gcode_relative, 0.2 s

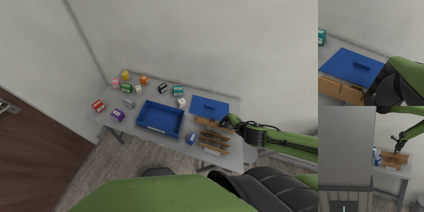R 379 -371 108, 15 20 -97, 89 -46 4, 0, tips 15 40 124, 16 53 126, 6 44 63, -10 42 56. Base. Head -3 56. Camera 121 -4 706, 56 -3 -83, -6 -100 0

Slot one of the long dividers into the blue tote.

G91 G1 X-0.5 Y0.1 Z19.7 A0.2 B0.3 C0.2 S0.0
